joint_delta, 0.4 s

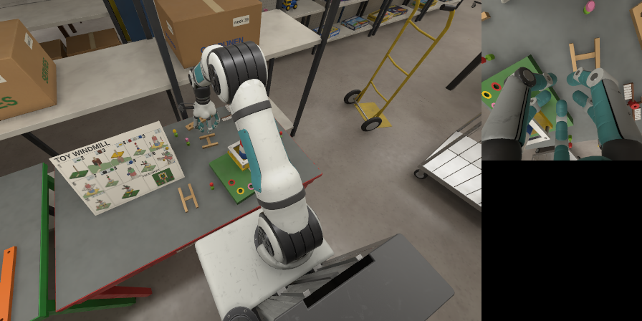R joints 2 43 85 4 54 70, 663 -7 182, -4 6 -100, 27 -96 -7, 35, tips 0 -25 147, 24 -8 147, 15 21 146, -15 20 147, -24 -8 147. Torso joints 734. Base. Camera 4 152 888, 49 -25 -83, -46 -89 0

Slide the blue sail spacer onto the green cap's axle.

R500499502499499500501t500500500i500500501m500500501r500500500l500500500 B572583501
